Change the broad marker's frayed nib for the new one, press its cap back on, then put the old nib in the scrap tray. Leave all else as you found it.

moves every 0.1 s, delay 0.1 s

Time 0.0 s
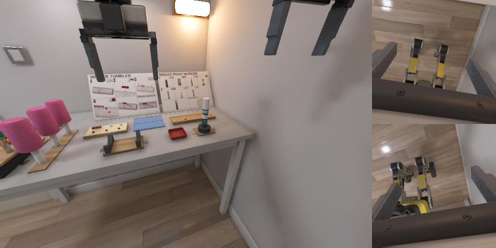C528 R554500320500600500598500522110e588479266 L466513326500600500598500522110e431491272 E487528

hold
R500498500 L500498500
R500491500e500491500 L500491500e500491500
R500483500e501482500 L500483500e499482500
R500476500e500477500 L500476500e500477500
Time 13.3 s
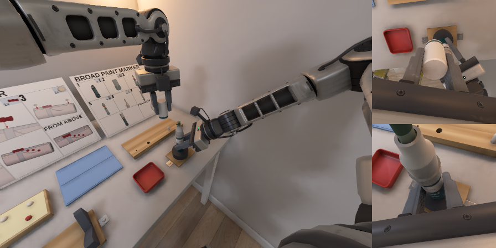C538 R490593333423562514517499599027e586514310 L478557337500600500588499548031e437504278 E480538

L485547503
L496549501
L501550500
L502550501
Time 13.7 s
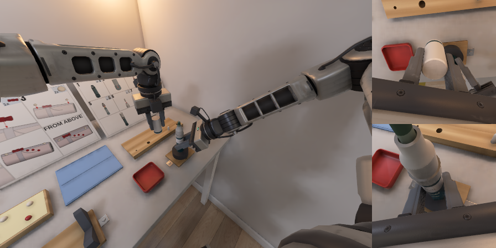C538 R490593333423562514517499599027e586513310 L472577338500600500588500548031e430511280 E480538

L502548500
L501545500
L500534501
L500522502
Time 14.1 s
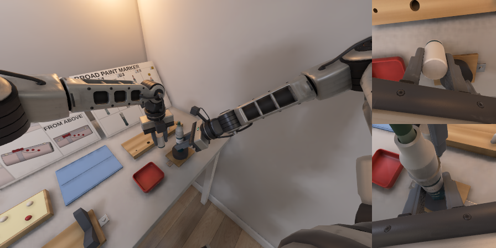C538 R490593333423562514517499599027e586513310 L473597338500600500588500548031e430522282 E480538

L500513501
L499510500500500500519
L499506500
L499502500
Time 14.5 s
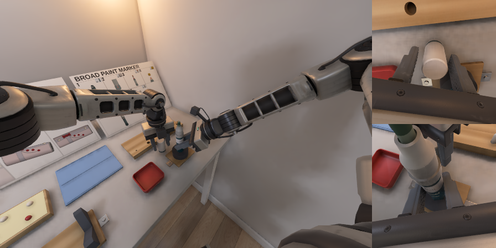C538 R490593333423562514517499599027e586514310 L473602338500600500588500548050e431526283 E480538

hold
hold
L500500500
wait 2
L499489501
L499476501e500484498
L498465501
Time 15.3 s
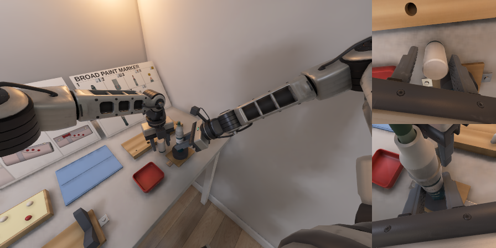C538 R490593333423562514517499599027e586513310 L473601338500600500588500548050e431526283 E480538

L498460500
L498455500
L500451501
L501448500
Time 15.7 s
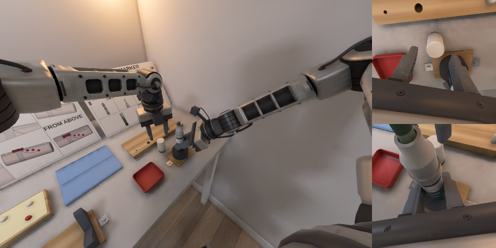C538 R490593333423562514517499599027e586514310 L472585339500600500588500548050e430516281 E480538

L504448498500500500493
L515456495
L528466492499501500491
L537482490
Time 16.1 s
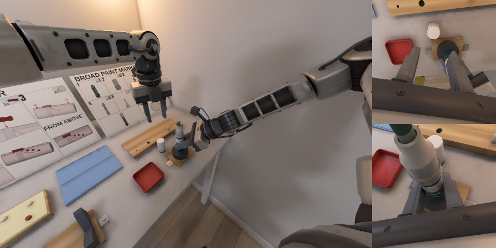C538 R490593333423562514517499599027e586514310 L475563338500600501588499548043e433507279 E480538

L539495489500500500496e526494500
L533502490e521496500
L524503493
L513502497
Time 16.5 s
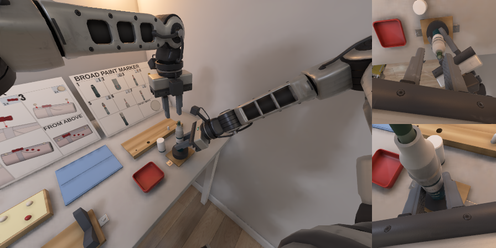C538 R490593333423562514517499599027e586513310 L490559333500600500588500547030e443504279 E480538

hold
hold
hold
L499506500
L499512500500500500496
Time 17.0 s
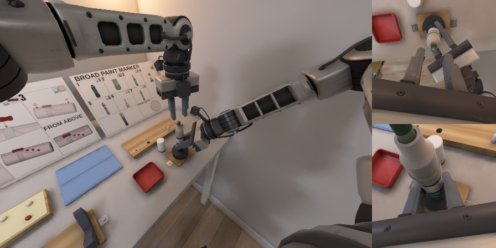C538 R490593333423562514517499599027e586513310 L493559333500600500588500547030e445504279 E480538

L499515501
L500514501500500500496
L500513501
L500512501
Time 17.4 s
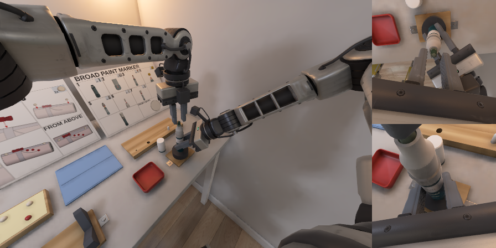C538 R490593333423562514517499599027e586513310 L493565333500600500588500547022e444507280 E480538

L499507501
hold
L500500500
hold
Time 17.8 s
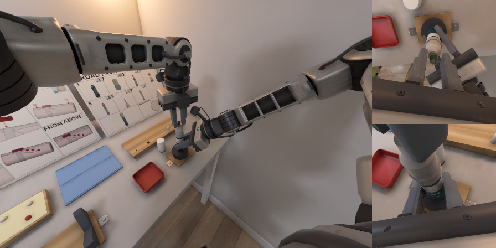C538 R490593333423562514517499599027e586513310 L493568333500600500588500547022e444508280 E480538

L500500500500500500478
hold
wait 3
L500497500
L500493500
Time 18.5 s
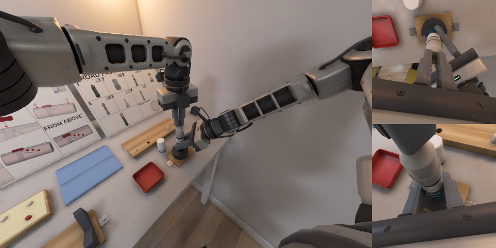C538 R490593333423562514517499599027e586513310 L493568333500600500588500547009e444508280 E480538

L500487501
R499501498499500501521 L500485501
L500484500
L499486499
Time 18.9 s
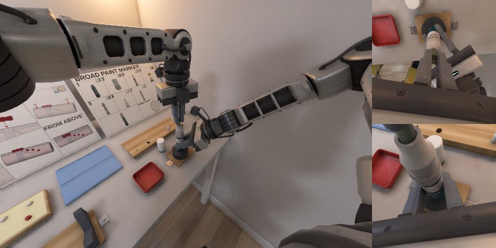C538 R490593333423562514517500599027e586514310 L493564333500600500588500547009e444507280 E480538

L499491500
hold
hold
R501500501500500500500
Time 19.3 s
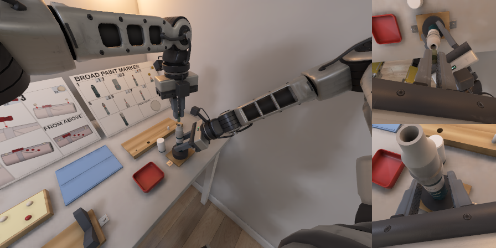C538 R490593333422562513517500599048e586514310 L493559333500600500588500547009e445505279 E480538

R501499501
hold
hold
hold
R509493497 L491503497
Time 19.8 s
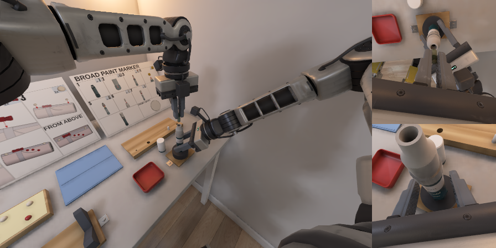C538 R490593333422562513517500599048e586514310 L493560333500600500588500547009e445505279 E480538

R519486496 L480505494499499499500
R527482498500504500500 L467507492498499499500
R531484503500508500500 L460509490497499499500
R532488509500513501500 L457511489497499498500e459498491
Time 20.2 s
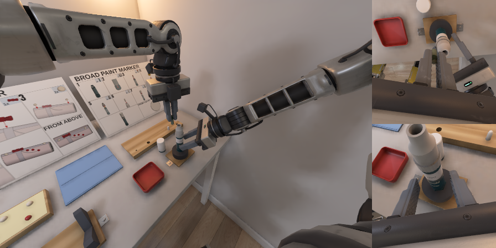C538 R497588332423562515519500598048e591508304 L485562331501600499588500548009e436505278 E480538

R531492513500517501500 L456511488497498498500e461499488
R530496514500519501500 L454511488496498499500e462502487
R530497514500520501500e531522474 L453511488496499499500e462505486
R531496514501520500500e529524473 L453511488497499498500e463505484
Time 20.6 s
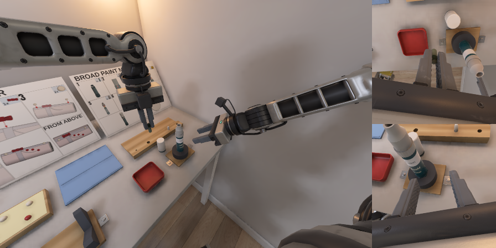C538 R510584337427560532540500591048e603509293 L466566326504600494587500550009e419504274 E480538

R531496514501519500500e525525473 L454512488497499498500
R530495515500519501500e521525475 L456510489497499499500
R530497515500519501500e517522478 L460508491497499499500
R528498514501520500500e512516484 L468505494498499499500
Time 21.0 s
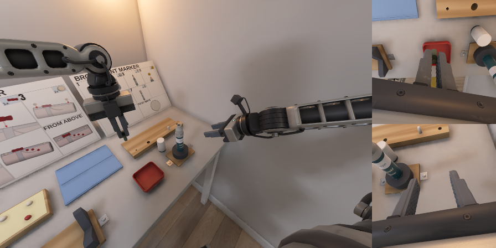C538 R523582343439559552565500576048e614519282 L447571321506599490586499551009e404507267 E480538

R526498512501520500500e507509489 L477504495
R523499511501520501500 L488502497
R520499511501519501500
R517500512501519500500 L500500501
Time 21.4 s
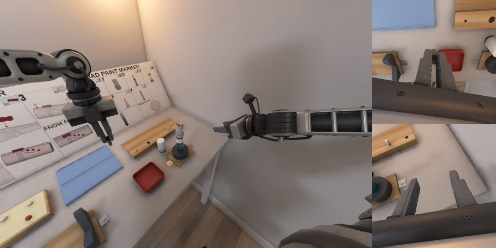C538 R535582348455558568584500555048e618525277 L437573319508599489585499552009e398509263 E480538

R515500512500519500500
R510502513496513498500
R504504513492507496500
R491509513488500495500
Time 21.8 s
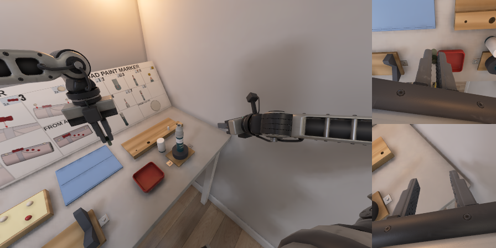C538 R541582353474560576595500533048e618538278 L436573319507599489585500552009e398509263 E480538

R476512512485496495500
R461513510483493494500 L500500500
R452513509483493493503
R450509509483493493500
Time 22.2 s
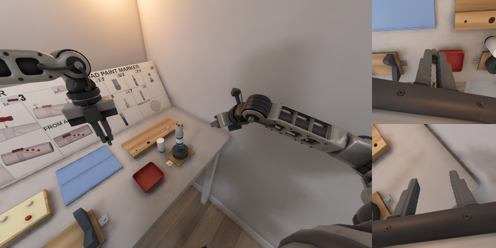C538 R532586358476576561593500536048e605563289 L436573319507599489585500552009e398509263 E480538

R451505509483494492491
R451501508484494492500
R450497507484494492496e439484536
R451492506484495491500e442468534
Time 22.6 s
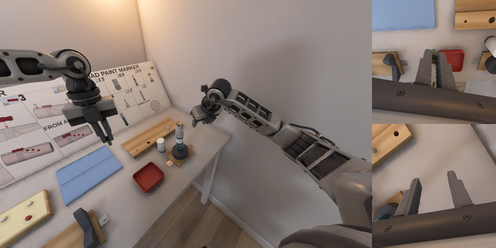C538 R511589362481591537589500545042e578568308 L436573319507599489585500552009e398509263 E480538

R452488506485495491495e443457529
R456488506486495491500e444456521
R460488506486495492497e440461512
R466499506488496493500
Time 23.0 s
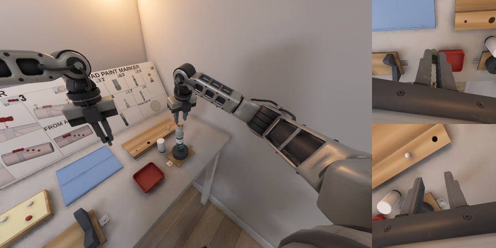C538 R490586364492599514585500552033e554552320 L436573319507599489585500552009e398509263 E480538

R471514507491497495500
R482525506495499497500
R491526504
R498519502
